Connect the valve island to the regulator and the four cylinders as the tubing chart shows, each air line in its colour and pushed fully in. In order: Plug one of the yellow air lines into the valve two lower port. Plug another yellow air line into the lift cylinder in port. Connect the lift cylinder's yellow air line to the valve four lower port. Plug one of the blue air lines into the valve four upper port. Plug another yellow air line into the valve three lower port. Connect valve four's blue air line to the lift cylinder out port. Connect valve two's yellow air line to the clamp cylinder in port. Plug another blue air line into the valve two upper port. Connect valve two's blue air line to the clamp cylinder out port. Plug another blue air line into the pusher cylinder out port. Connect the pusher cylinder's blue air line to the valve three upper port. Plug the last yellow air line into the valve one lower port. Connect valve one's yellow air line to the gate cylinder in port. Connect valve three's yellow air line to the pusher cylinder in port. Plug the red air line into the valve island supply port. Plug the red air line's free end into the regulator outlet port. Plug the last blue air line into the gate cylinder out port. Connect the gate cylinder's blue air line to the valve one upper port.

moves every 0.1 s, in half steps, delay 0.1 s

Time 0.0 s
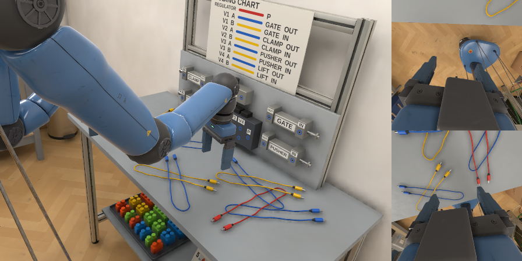C528 R524636464500600500550500414094e480584398 L421637500500600500550500414094e389603431

hold
R500494496
R500484490
R501478466500498498500
R504480436502496498500
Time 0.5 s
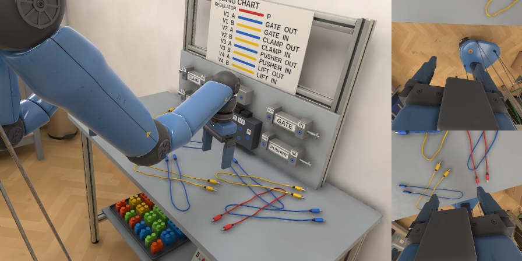C528 R525634462500600500551500414094e480584397 L421637500500600500550500414094e389603431

R507486406504494494500
R510490386506490490500
R510494376506486488500
R510496374506484488500
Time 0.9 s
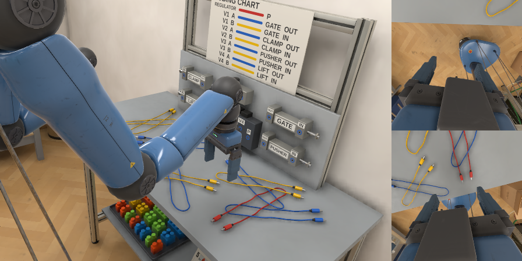C528 R526631441506600505556501417094e475594382 L421637500500600500550500414094e389603431

R508498376508484488500
R508498378508484488500
R510500376508484488500
R510500376508484488500
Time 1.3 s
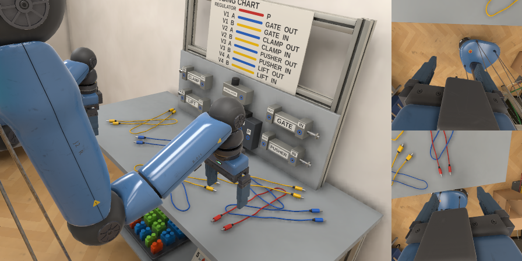C528 R529630410515598514567501426094e460603358 L421637500500600500550500414094e389603431

R510502378508484488500
R510504380510484488500
R508506388508486490500
R507506402504490492500
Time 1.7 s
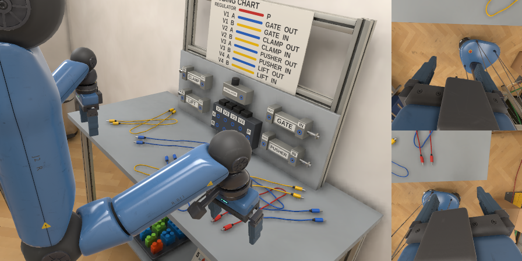C528 R531631383520595524575501434094e447604349 L421637500500600500550500414094e389603431

R507510420502494496500
R504516438502498498500
R503518460
R501518480
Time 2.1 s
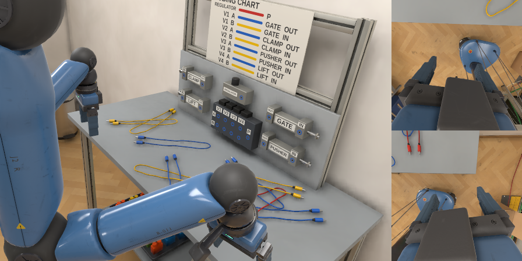C528 R531633370522594527577501437094e444604349 L421637500500600500550500414094e389603431

R500512492
hold
hold
R500500500
B502501501
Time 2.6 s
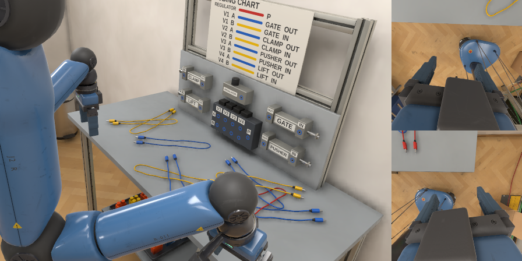C528 R532635369522594527577500436094e443604349 L421637500500600500550500414094e389603431

B507504503
B514508506
B520512510
B526515513
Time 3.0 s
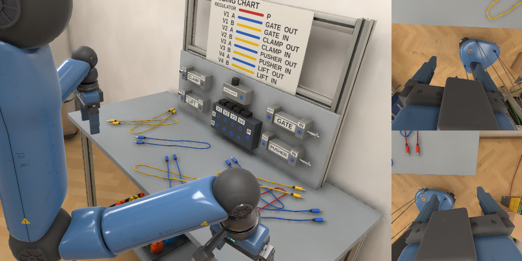C528 R535635376521594527578500438094e447604356 L421636505500600501552500415094e391603436

B530518515
B534520516
B536522517
B537522518
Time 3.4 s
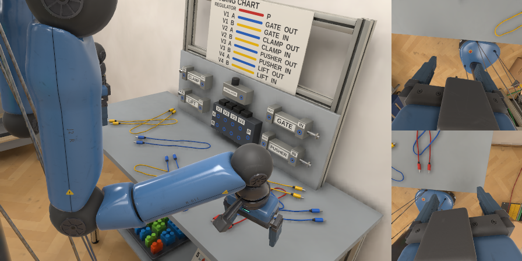C528 R543635395520594528581500441094e454604368 L424637520500600500556500417094e395603447

B537522519
B536522518
B534520516
B531518515
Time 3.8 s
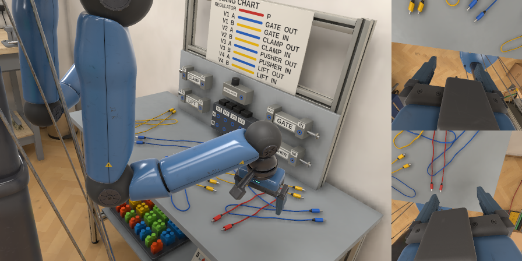C528 R552635423518594529584500446094e466604392 L425637540500600500561500420094e402603467

B525515513
B519512510
B513507506
B507504503
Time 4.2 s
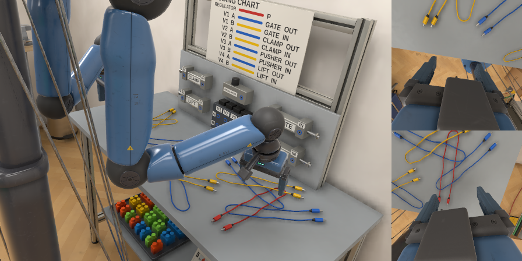C528 R556635437517594529586500449094e471604404 L426637550500600500563500422094e405603476

hold
hold
hold
hold
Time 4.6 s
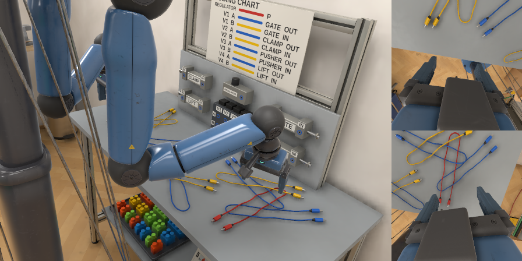C528 R556635437517594530586500449094e471604404 L425637550500600500563500423094e405603477

hold
R500502502 L500502502
R500512500e500512500 L500512500e500512500
R500526498e500528500 L500526498e500528500
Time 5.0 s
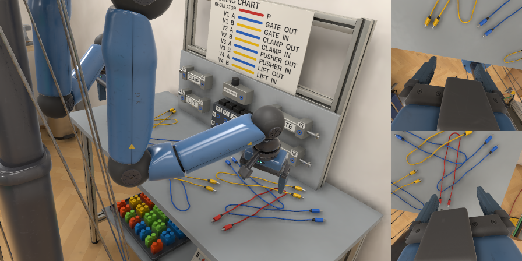C528 R556637437517594529586500449094e471605404 L426638550500600500563500423094e405604477

R500536498e500538500 L500536498e500538500
R500536500e502538500 L500536500e500540502
R500526502e502530500 L500526500e500530502
hold
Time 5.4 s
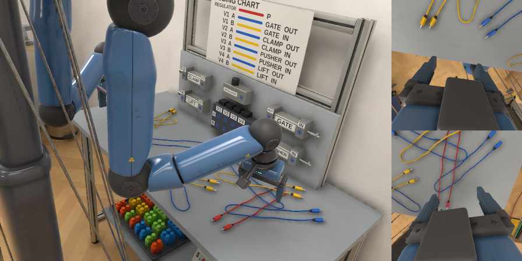C528 R556644437517594530586500449094e471613404 L426645550500600500563500422094e405612477

R500500500
hold
hold
hold
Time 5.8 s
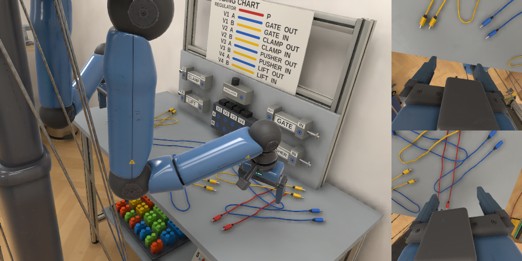C528 R556644437517594530586500449094e471613404 L426645550500600500563500422094e405612477

L502494508510500496460
L503492516518500495460
L513496532512498496460
L526504553504498496500
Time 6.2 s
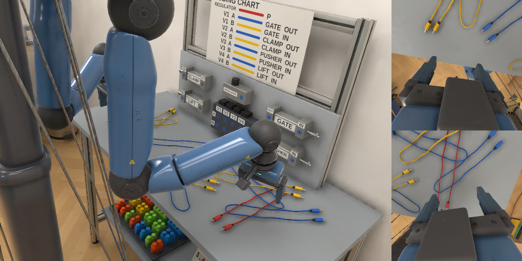C528 R556644437517594530586500449094e471613404 L427644554503600509564505423093e405612476

L546516574496494496500
L561522586492490496460
L573522590498488494460
L579522591506488490500
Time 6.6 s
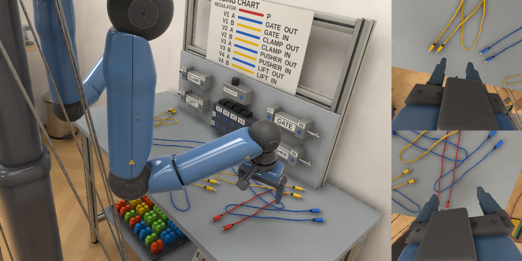C528 R556644437517594530586500449094e471613404 L437648569505600506568501427042e409613491

L581520589510488486500
L581516587514486486500
L583514587514486488500
L585516587514486488500
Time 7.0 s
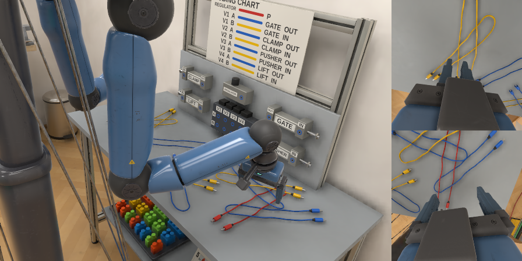C528 R556644437517594530586500449094e471613404 L456653589512598514575500434024e416611507

L587516585514486488500
L583514579512488490500
L574510566510490492500
L564510554508494494500
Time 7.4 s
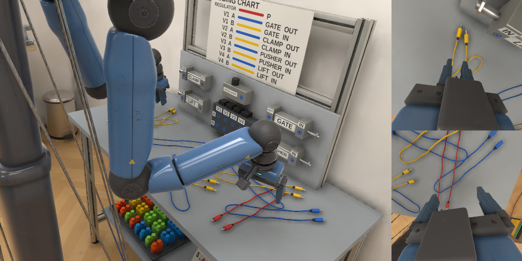C528 R556644437517594529586500449094e471613404 L476657609518595525581500442024e428604524

L553512542506496496500
L539512529
L522510515502500498500
L508508504
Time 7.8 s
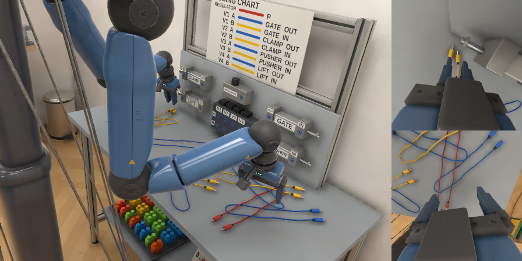C528 R556644437517594529586500449094e471613404 L485659616519594527582500443024e433599531

L502506502
L500504500
L500502500
L500502500
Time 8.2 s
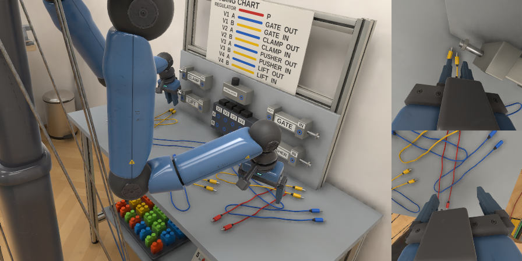C528 R556644437517594530586500449094e471613404 L486660616519594528582500443024e434599531

hold
hold
L500510498500500500505
L502520496
L504534496
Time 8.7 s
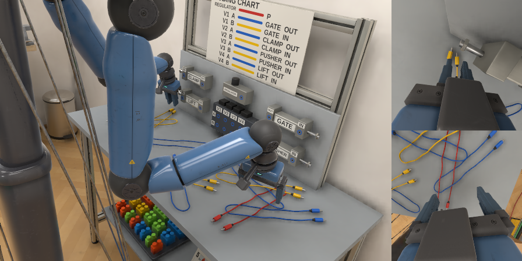C528 R556644437517594530586500449094e471613404 L486662616519594528582500443024e434599531

L502542498
L500540498502502500500
L500530500
L500520500
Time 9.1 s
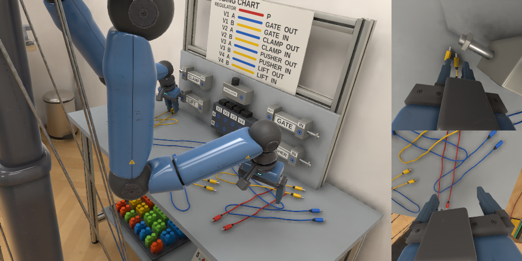C528 R556644437517594529586500449094e471613404 L486671615519594528582500443029e435598532

L500514500
hold
L498514498496500500471
hold
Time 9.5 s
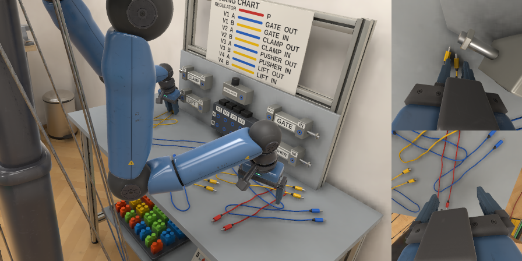C528 R556644436517594530586500449094e471613404 L487671615519593530582501443029e435598532

hold
hold
hold
hold
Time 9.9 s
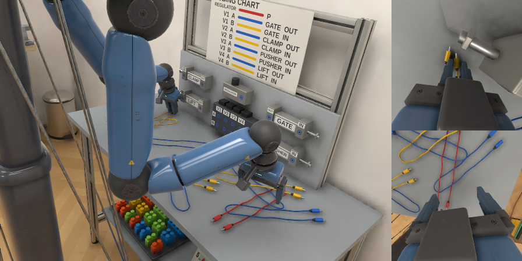C528 R556644437517594530586500449094e471613404 L486673615520594528582500443012e435598532

hold
hold
hold
hold
L500490502
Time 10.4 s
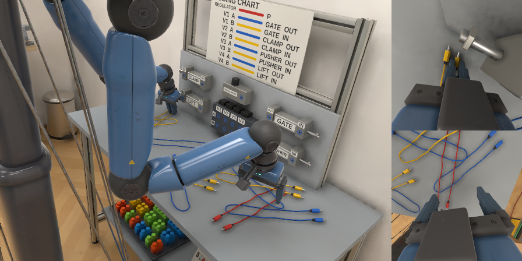C528 R556644437517594530586500449094e471613404 L486673615520594528582500443011e435598532

L500476500
L504462492
L511458476
L526462451
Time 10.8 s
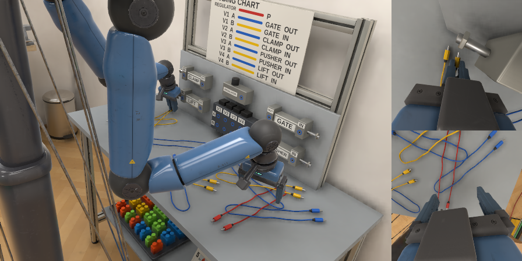C528 R556644437517594529586500449094e471613404 L488666613520594528582500443011e434600529

L540470427
L553478408500502500500
L561484400500508500500
L567486398500514500500
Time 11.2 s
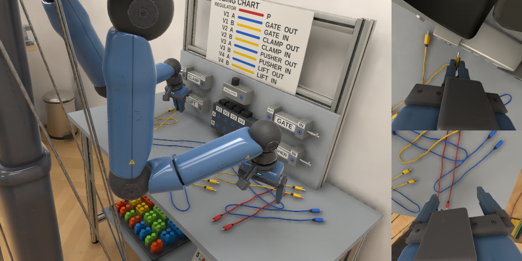C528 R556644437517594529586500449094e471613404 L499660594520594528580500441011e434605517

L569488398500516500500
L569492398498518500500
L569492398498518500500
L569494402500516500500
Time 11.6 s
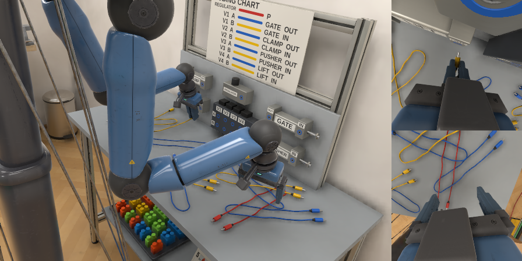C528 R556644437517594529586500449094e471613404 L514658571523594525572501431011e436607509

L567496408500516500500
L561498422498514498500
L554502436498510498500
L544506453498506500500
